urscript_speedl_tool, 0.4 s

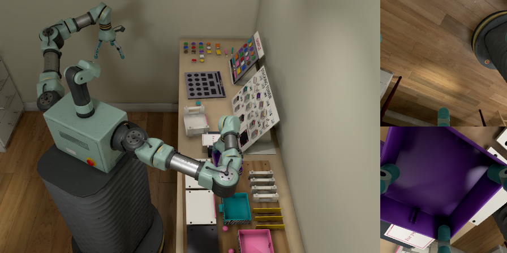R 184 1243 929, 0 100 0, -99 0 -12, 109, tips 0 -63 147, 54 32 148, -53 32 148. L -414 1083 1533, 0 100 0, 88 0 -48, 142, tips 0 82 147, 71 -41 147, -71 -41 147. Base. Camera 1391, 2 74 67, 100 -2 0

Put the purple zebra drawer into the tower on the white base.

speedl(in_tool([-0.134, 0.028, -0.005, 0.00, 0.00, -1.17]), a=5) # right
rq_move(0) # right
set_thumb([0.000, -0.006, -0.003]) # right
set_index([0.008, 0.004, -0.007]) # right
set_middle([-0.007, 0.003, -0.007]) # right
speedl(in_tool([0.001, 0.000, 0.000, 0.00, 0.00, 0.00]), a=5) # left
rq_move(0) # left
set_thumb([0.000, 0.000, 0.000]) # left
set_index([0.000, 0.000, 0.000]) # left
set_middle([0.000, 0.000, 0.000]) # left
set_base([0.000, 0.000, 0.000])
